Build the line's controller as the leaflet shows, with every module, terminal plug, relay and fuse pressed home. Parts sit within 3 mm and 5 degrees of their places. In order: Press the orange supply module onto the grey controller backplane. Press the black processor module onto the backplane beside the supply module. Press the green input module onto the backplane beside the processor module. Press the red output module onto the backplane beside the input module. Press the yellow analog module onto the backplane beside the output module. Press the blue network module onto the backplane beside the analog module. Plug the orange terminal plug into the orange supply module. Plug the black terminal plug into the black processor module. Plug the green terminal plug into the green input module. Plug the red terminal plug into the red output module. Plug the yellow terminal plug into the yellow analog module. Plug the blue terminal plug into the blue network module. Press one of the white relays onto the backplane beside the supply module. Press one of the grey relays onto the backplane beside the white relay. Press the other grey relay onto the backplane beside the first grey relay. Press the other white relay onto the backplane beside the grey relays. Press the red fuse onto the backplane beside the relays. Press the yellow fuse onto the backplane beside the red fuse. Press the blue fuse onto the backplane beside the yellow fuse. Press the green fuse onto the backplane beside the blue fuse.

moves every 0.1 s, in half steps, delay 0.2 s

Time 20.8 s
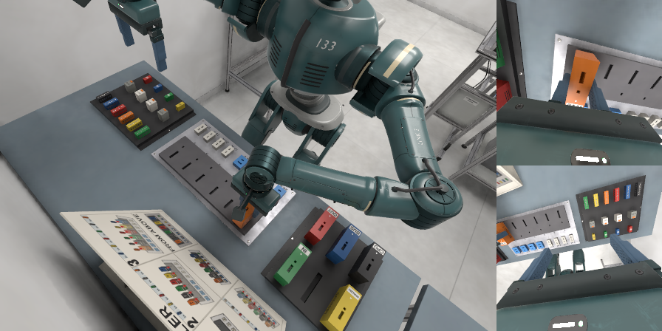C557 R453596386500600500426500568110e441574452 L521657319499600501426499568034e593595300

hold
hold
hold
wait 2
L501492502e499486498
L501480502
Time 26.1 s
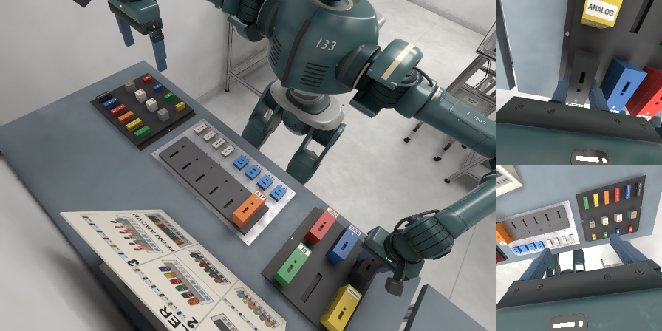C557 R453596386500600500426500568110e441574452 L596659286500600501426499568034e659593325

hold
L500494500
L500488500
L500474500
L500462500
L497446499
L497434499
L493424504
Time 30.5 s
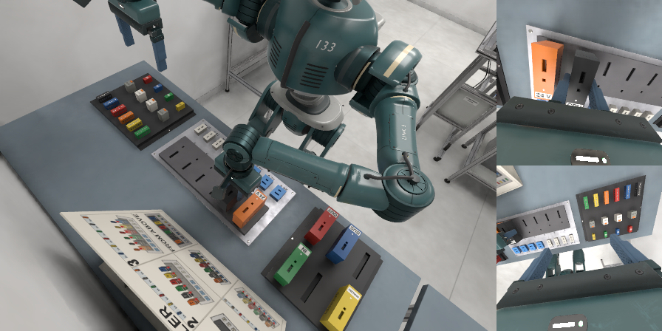C557 R453596386500600500426500568110e441574452 L511654329500600501426499568034e580593302

L498508501
L498508501
L500510500
L501510502
L501512502
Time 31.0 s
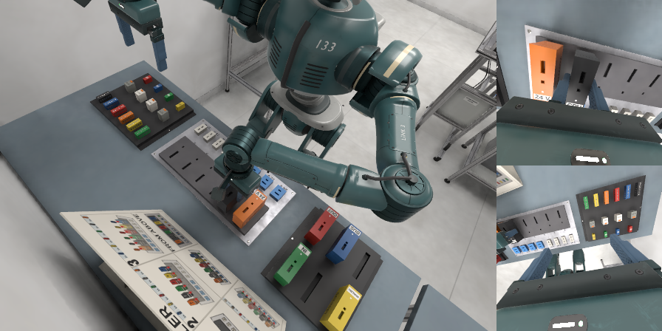C557 R453596386500600500426500568110e441574452 L511655329500600501426499568034e580594303

L501514502
L501516502
L501518502
L501520502
L501520502
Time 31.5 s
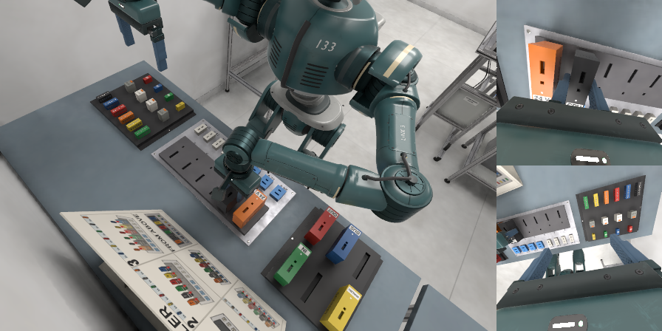C557 R453596386500600500426500568110e441574452 L511656329500600501426499568034e580594303

L501518502
L501520502
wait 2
L501514502
L501506502
L501500502
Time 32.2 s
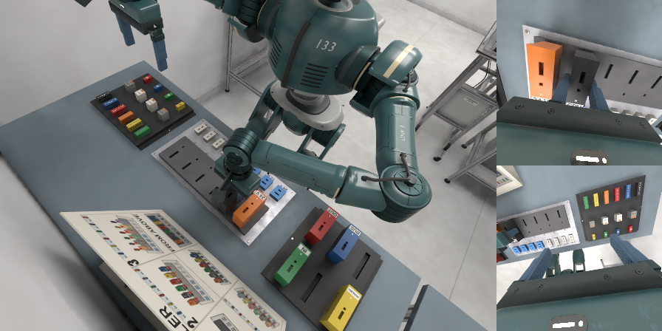C557 R454596386500600500426500568110e441574452 L511657329499600501426499568034e580595303

L501496502
hold
hold
L501496502502500499515
L501496502502500499512
L500498500
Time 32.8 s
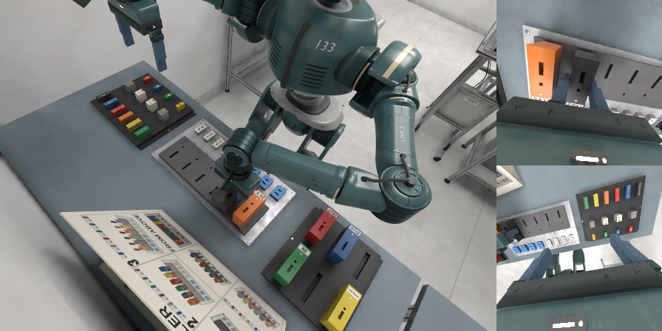C557 R453596386500600500426500568110e441574452 L511657329499600501426499568034e580595302

hold
hold
hold
L500492500
L500480500
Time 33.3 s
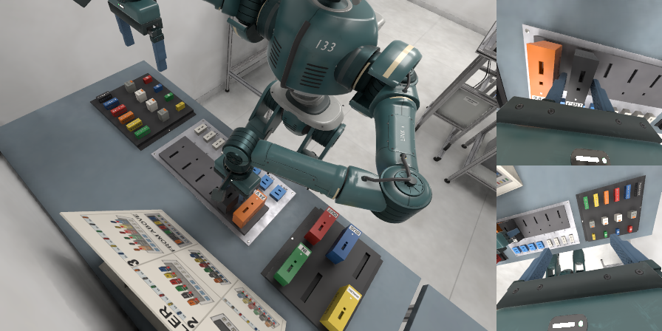C557 R453596386500600500426500568110e441574452 L511656329499600502426498568046e580595302

L502466499e502478499
L505456494
L516452483
L529458466500500500505
L542476447
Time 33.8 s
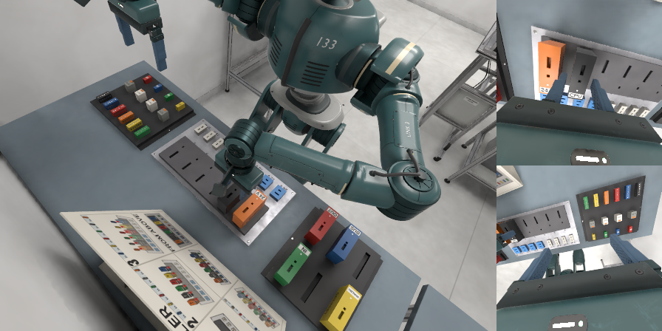C557 R453596386500600500426500568110e441574452 L511648328499600502426498568046e581591302

L553494433
L558504430
L558504430
L558504432
L558506432499500498505
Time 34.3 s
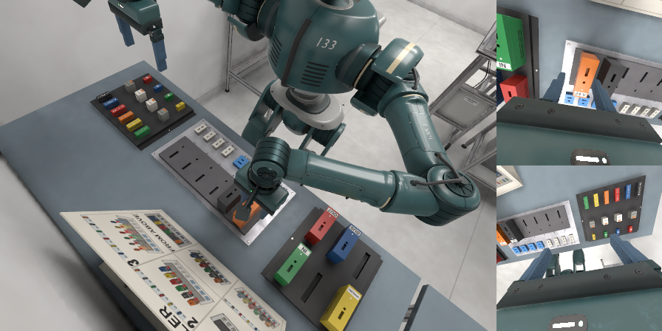C557 R453596386500600500426500568110e441574452 L524644313499600502426498568051e596589300

L560506429
L558504432
L552504438e549496508
L544504447
L535502456
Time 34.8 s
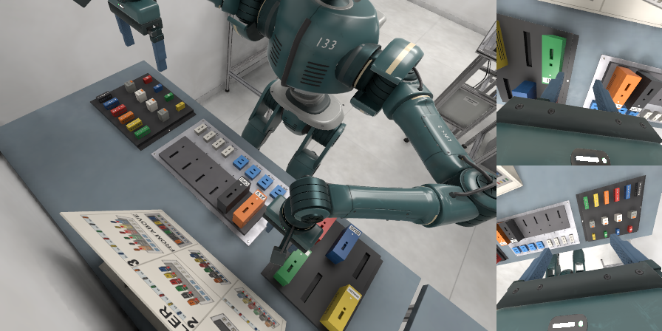C557 R453596386500600500426500568110e441574452 L539646295500600502426499568056e613591300

L527502466
L518502478
L512500486
hold
hold
